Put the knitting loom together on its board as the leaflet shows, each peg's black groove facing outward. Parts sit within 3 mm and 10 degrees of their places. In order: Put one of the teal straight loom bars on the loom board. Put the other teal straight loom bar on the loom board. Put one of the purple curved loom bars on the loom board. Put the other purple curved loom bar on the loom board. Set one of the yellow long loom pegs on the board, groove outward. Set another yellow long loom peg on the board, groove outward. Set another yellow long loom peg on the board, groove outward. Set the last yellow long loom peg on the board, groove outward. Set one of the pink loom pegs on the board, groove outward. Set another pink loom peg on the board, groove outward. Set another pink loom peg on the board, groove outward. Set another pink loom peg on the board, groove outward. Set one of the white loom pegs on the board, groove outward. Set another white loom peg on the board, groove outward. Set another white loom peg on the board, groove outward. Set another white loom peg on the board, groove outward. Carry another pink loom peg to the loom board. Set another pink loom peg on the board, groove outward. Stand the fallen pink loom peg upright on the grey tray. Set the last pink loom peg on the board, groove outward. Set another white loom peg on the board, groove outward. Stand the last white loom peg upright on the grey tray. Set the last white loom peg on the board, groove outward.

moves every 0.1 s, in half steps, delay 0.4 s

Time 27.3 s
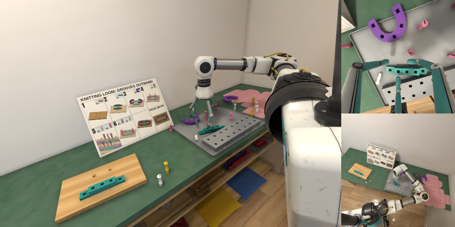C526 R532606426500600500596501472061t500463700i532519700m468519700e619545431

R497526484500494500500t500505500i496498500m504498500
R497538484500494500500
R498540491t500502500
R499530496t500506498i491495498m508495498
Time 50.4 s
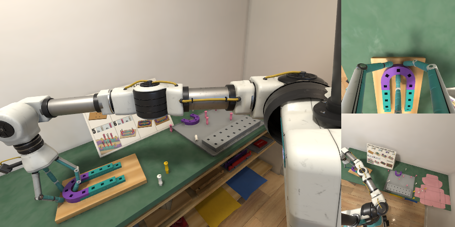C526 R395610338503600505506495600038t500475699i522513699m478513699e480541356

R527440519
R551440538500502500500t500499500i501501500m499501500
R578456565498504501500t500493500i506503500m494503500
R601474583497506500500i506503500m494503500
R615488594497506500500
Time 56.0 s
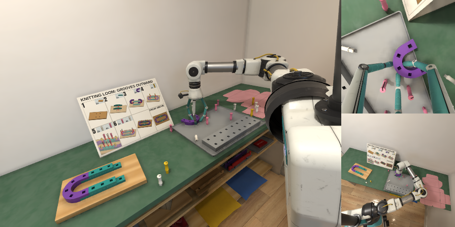C526 R522614447500600500531500595031t500478700i520511699m481511699e611545434

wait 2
R499470496500498500500
R493442488500496500500
R468418462500484500500m509497497
R442416431500470500500
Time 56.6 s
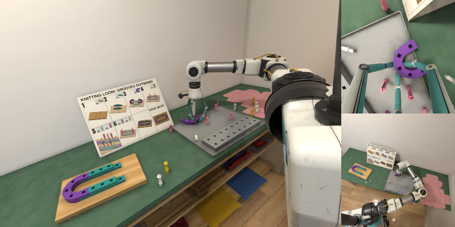C526 R522614447500600500531500595028t500481698i519511699m483509698e611545434

R416434403500458500500e410490526
R402456386500450500500
R396478379502448499500
R394490377500446500500
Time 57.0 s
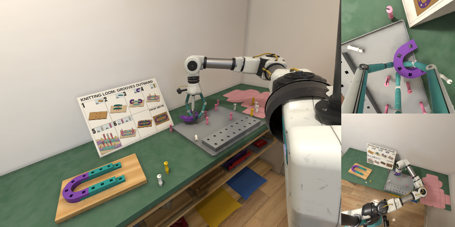C526 R518603442500600500523500597027t500481698i519511699m483509698e606545436

R393494376500446500500
R394496377498446501500m509498498e364496500
R394498377500446500500e359494491
R394498377500446500500e358494481
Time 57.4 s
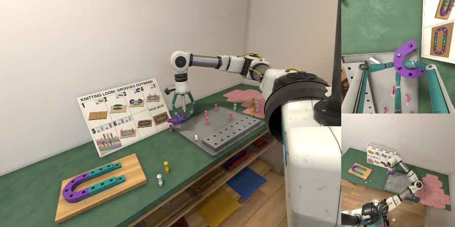C526 R500598422500600501492499600027t500481698i519511699m483509698e585543440

R393496376498444501500e356496469
R393498376498444501500
R394498377498446501500
R394500377498446501500
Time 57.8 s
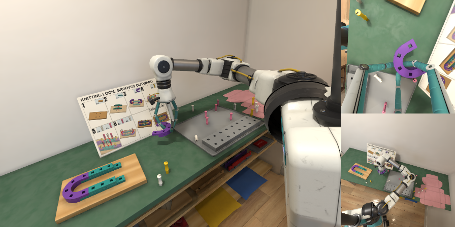C526 R481598401501600501460500592028t500481698i519511699m483510698e559542439

R398510382500448503500
R409522391500452503500
R436540423501466502500
R464546454501480502500
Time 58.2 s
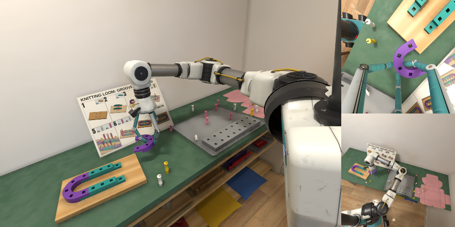C526 R462598380501600500433501574027t500481698i519511699m484510698e533541430

R486536483
R498518494
hold
R502498499498500501500
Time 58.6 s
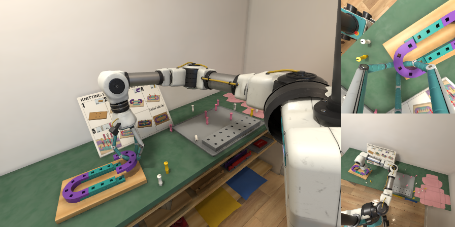C526 R450603366501600500418501557027t500481698i519511699m484510698e519543422

hold
Rt500505499m509498498
hold
R503502497500504506500
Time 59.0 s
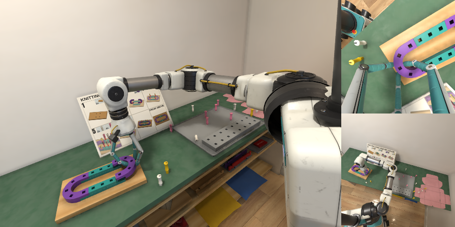C526 R449606365500600500417500555027t500481698i519511699m484510698e517545421

R503508497499506511500
R503510497
R503510497498502507500
R500510497
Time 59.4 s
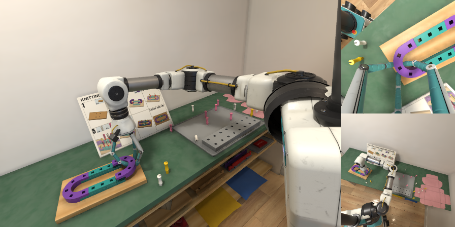C526 R449607365499600500417500556028t500481698i520511699m484510698e518545421

R500512497
R497508497
R496506495
hold
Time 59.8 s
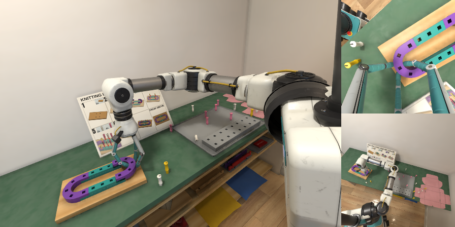C526 R449609365495600499418496558028t500481698i520511699m484510698e520547423

hold
R499498496t501506499i486493495m508499498
hold
hold
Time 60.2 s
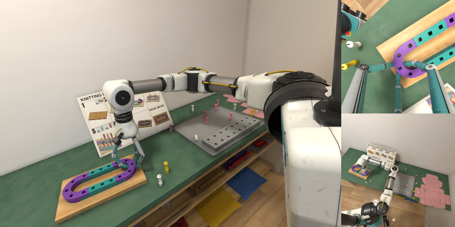C526 R448610365495600499418496558028t500481698i519511699m484510698e520548423

Rt500503499i492496498m505499499
Rt500500499i499499500m501500500
Rt500499500i501500500m499500500
Rt500498500i502501500m499501500
Rt500498500i502501500m499502500
Rt500497500i502501500m498502500
Rt500494500i503502500m495504500
Rt500495501m495503500
hold
Rm498500501
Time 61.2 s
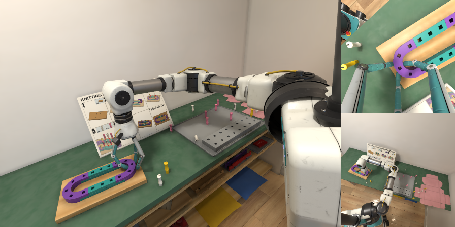C526 R448610365494600499418496558033t500478698i522512699m481511699e520548422

R506486498502502499500
R510460497502506499500t500499500
R534438490500520497500t500505500i496498500m504498500e515466511
R577430483499544496500m505498500
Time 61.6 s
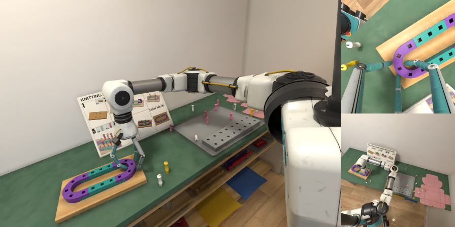C526 R448610365494600499418496558043t500472699i524514699m476514699e520548422

R617444475498568494500m505498500
R643464471499584493500t500504500i496498500m504498500
R637486471499582493500t500501500i499499500m502499499
R613502476499566493500t500506498i493496498m507496497
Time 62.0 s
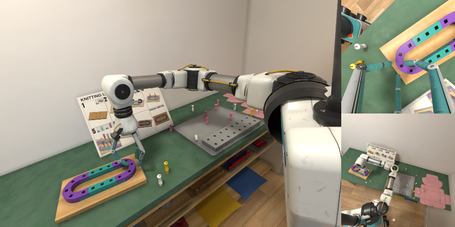C526 R451604364495600499422497563039t500475699i522513699m477513700e520545423

R577508483500546494500t500501500i501500500m500499500
R541506489t500504499i496498499m504497499
R516502494500510497500t500498501i501501501m498501501
Rt500502500i497498500m503499500
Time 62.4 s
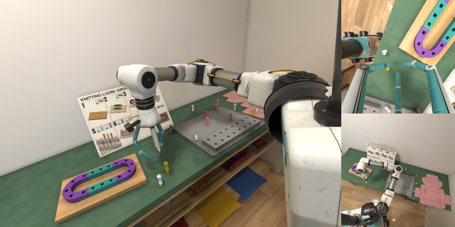C526 R476598359498600500463499593027t500480699i518510699m483510698e530541429

Rt500498501i501501501m498502501
hold
Ri502501501
R500500497
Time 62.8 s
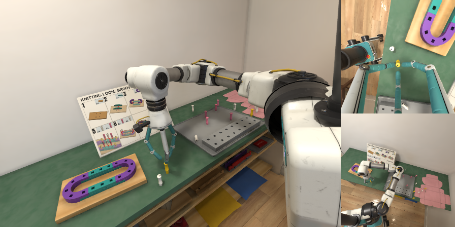C526 R482599358500600500473500596024t500481699i516509699m485509698e532542430

R500510494
R500524494
R500534494
R500534497t500502500i498499500m501499500
R500524497t500508500i493496500m506496500
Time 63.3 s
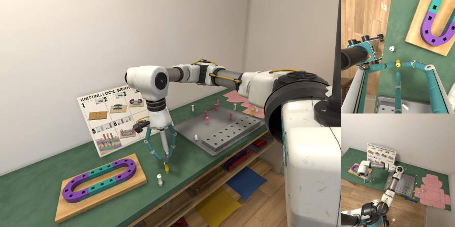C526 R481600358500600500473500596026t500480699i517510700m483510699e531542430

Rt500501500i498499499m501499500
R500504497t500505498i493496497m507496498
Rt500504500i497498500m502499500
R500502497t500504501i498499501m503498501
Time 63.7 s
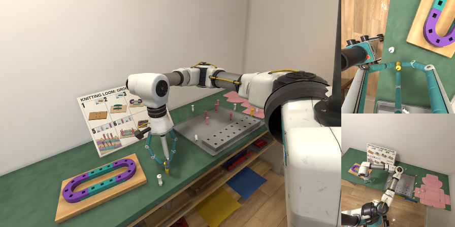C526 R481606358500600500473500596021t500483699i515509700m485509699e531545430

Rt500502501i499499501m501499501
Ri499500500m500499500
Rt500505498i494496498m505497498
Rt500509497i489494496m511494496
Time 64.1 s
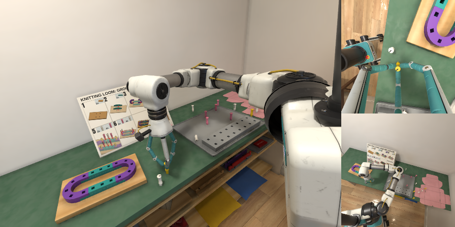C526 R481607358500600500473500596011t500488699i510506699m489507699e532546430

Rt500510496i488493495m512493495
hold
Rt500508497
hold
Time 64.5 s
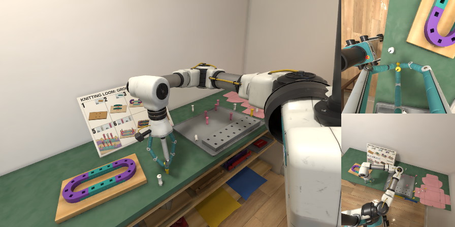C526 R481607358500600500473500596008t500490699i509505699m490506699e531546430

R503498497
R503500497
hold
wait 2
R495470497500502500500
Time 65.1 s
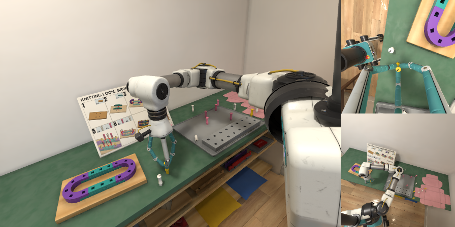C526 R481607358500600500473500596007t500491698i508505699m490505699e532546430

R484444493500508500500e489466493
R446426480500526500500
R406430466502546499500
R369450453502562499500
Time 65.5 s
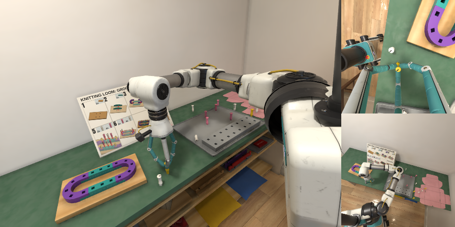C526 R482606358500600500473500596007t500491698i508505699m490505699e531546430

R350470449503570500500
R346486447503574500500
R344492448504574502500
R344496448504576502500
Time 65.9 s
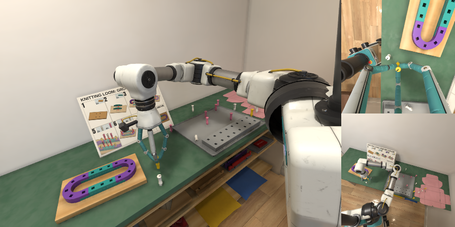C526 R468595354501600500496500600007t500491698i508505699m490505699e520538422

R346496447504576502500
R350496449503572503500
R361498452504566505500
R395506465504550505500
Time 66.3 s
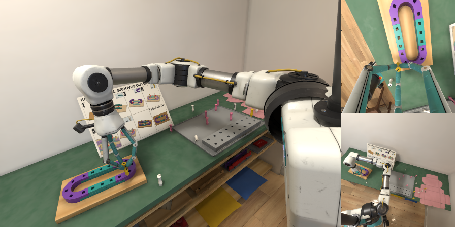C526 R441593345502600501539498592007t500491698i508505699m490505699e502534405

R434514477504534505500
R468514490
R487508497501508504500
hold
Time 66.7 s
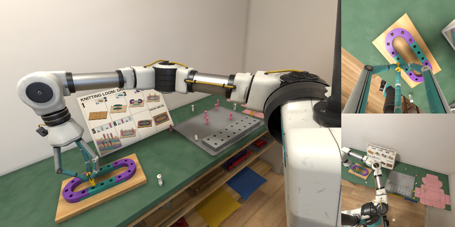C526 R416593337503600502572496570007t500491698i508505699m490505699e489533383

Rt500507498i488495495
hold
R502498496500498500500
R502502496500494500500
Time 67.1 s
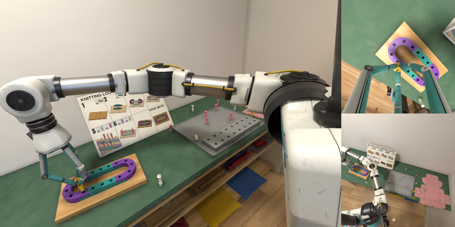C526 R412595336502600503577497564007t500491698i508505699m490505699e487533380

R499506496499490498500
R500512497499490498500
R500512497
R500512497
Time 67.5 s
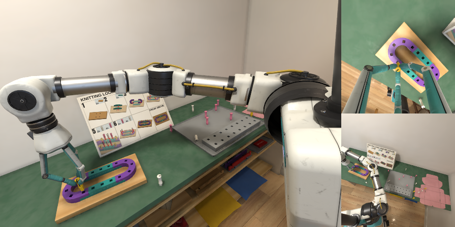C526 R412595336502600502576497564007t500491699i508505699m490505699e487533380

R500512497
R500514497
R502514499
R502512499i489494496
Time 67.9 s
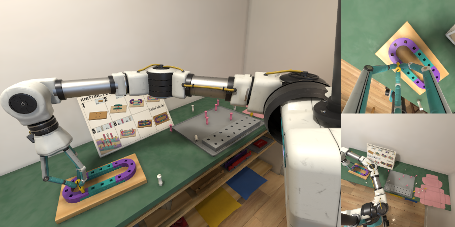C526 R412597336502600502574497568007t500491699i508505699m490505699e487535380

R502512499
R500510497
hold
hold
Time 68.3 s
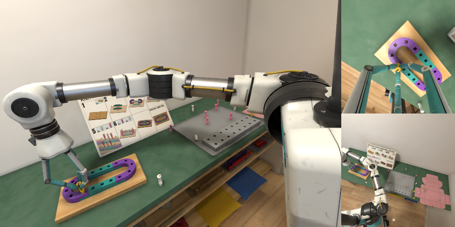C526 R412600336502600502574497568007t500491699i508505699m490505699e487536380

hold
Rt500505498i493496497m508496497
Rt500501500i498499500m502499500
Rt500499500i501500500m499500500
